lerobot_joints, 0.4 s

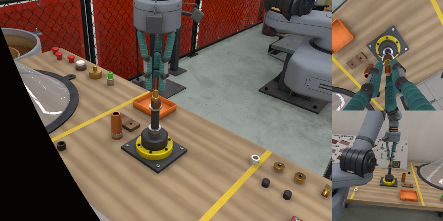R joints -11 -53 37 77 -22 78 -45, 403 410 211, 0 -1 -100, -100 5 0, 19. Torso joints 782. Base. Camera 55 963 558, 42 -73 -55, -85 -52 4
{"j1.pos": -10.7, "j2.pos": -53.1, "j3.pos": 36.7, "j4.pos": 77.3, "j5.pos": -22.5, "j6.pos": 78.4, "j7.pos": -45.2, "grip.pos": 15, "t1.pos": 781.8, "forward.pos": 0.0, "left.pos": 0.0, "turn_left.pos": 0.0}

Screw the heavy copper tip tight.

{"j1.pos": -10.6, "j2.pos": -53.4, "j3.pos": 36.4, "j4.pos": 77.8, "j5.pos": -22.3, "j6.pos": 77.7, "j7.pos": -93.9, "grip.pos": 15, "t1.pos": 781.8, "forward.pos": -0.2, "left.pos": 0.0, "turn_left.pos": 0.0}
